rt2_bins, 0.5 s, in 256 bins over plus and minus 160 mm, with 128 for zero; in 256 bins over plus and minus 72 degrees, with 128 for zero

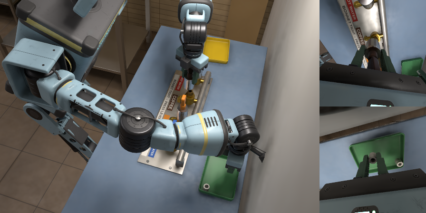R 672 -245 68, 0 0 -100, -6 -100 0, 19. L 464 26 172, 0 0 -100, 88 -48 0, 39. Base. Camera 573 -822 1033, -16 61 -77, 97 26 0

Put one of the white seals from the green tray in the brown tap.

0 128 128 128 128 128 128 233 71 131 102 128 128 103 187 128 128 128
